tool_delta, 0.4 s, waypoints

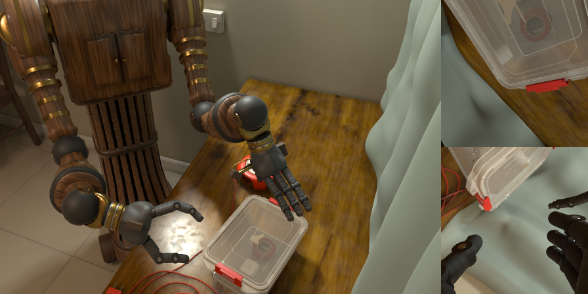R -67 659 500, 95 31 -9, 28 -67 68, 76, tips 0 -47 145, 23 46 146, 0 46 147, -23 46 147. L 147 676 629, 34 91 -25, -32 36 88, 126, tips 0 102 125, 23 -102 129, 0 -102 129, -23 -103 128. Camera 852, 0 63 77, 100 0 0

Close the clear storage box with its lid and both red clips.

R500500500500500500501i500500500m500500500r500500500 L550477518470508459500t500500500i500499499m500500500r500501500
